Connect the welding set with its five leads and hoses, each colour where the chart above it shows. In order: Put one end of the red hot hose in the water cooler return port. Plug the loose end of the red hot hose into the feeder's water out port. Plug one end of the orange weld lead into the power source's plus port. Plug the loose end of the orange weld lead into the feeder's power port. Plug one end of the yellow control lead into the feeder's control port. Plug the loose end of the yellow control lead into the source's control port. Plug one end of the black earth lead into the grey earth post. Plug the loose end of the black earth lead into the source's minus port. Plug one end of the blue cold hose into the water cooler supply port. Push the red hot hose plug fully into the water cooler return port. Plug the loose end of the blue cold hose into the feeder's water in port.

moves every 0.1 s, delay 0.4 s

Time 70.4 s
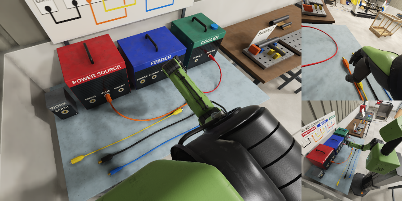C558 R549664373495596526593514467039t515519625i524573625m507574625r490540566e557621302 E467558

R504504501498482498500
R503504501498482498500
R503503501498481498500
R503503501498481497500
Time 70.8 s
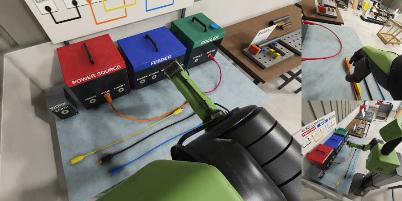C558 R550665373491597522598512486039t515519625i524573625m507574625r490540566e561621300 E467558

R503504501498482497500
R503504500498482497500
R503503500498482496500
R503503501498482496500
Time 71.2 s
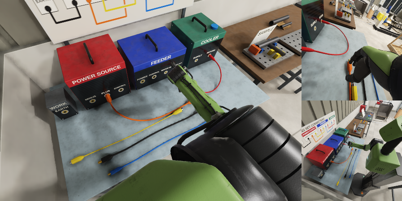C558 R551667373489598516599509513039t515519625i524573625m507574625r490540566e566620297 E467558

R502504501498482496500
R502504500498482496500
R502503500498482495500
R503503501499483495500
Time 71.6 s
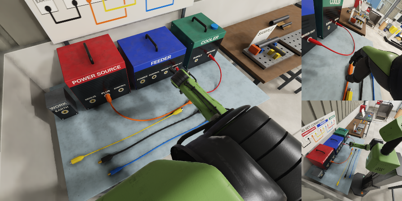C558 R552668374491599510592505539039t515519625i524573625m507574625r490540566e571619294 E467558

R502503501499483495500
R502504500499482495500
R502504500499482494500i500501500
R502503500499483494500
